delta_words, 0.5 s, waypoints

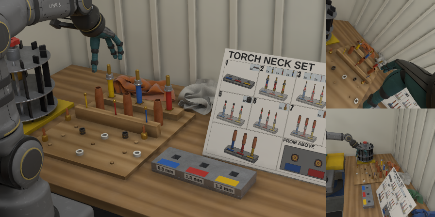R -172 508 1303, 0 100 0, 51 0 86, 81, tips 13 -10 103, 18 89 104, 3 89 105. Base. Camera 792, -2 45 89, 100 5 0

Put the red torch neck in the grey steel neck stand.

R right 1 B537533501
